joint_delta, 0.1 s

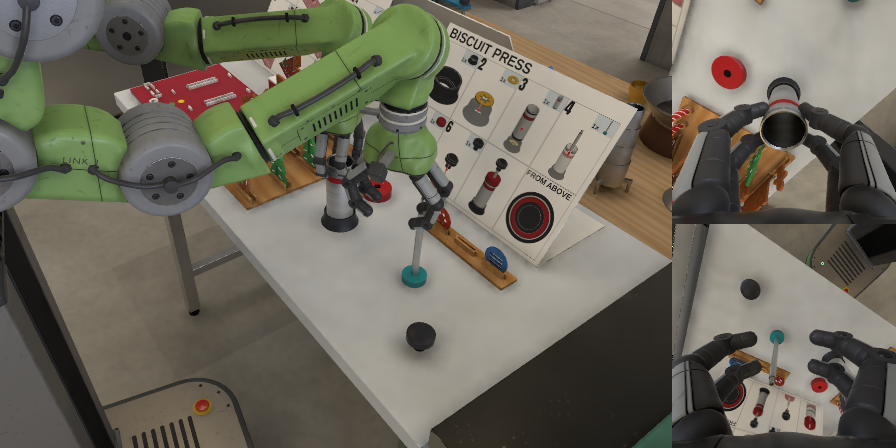R joints 0 -31 89 54 122 145 -10, 453 -197 194, 0 0 -100, -68 74 0, 52, tips 19 -34 133, 18 34 134, -18 34 133, -18 -34 133. L joints -23 -19 87 27 39 -117 109, 468 32 123, 0 0 -100, -69 -72 0, 31, tips 19 23 146, 18 -24 146, -18 -23 146, -18 23 146. Torso joints 806. Base. Camera 116 -767 735, 30 70 -65, 92 -40 0

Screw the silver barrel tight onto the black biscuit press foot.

R500505497497501499500499t500500500i500500500m500500500r500500500 L501510475499488523487485t499482493i500527489m500526489r500474489 B500500500
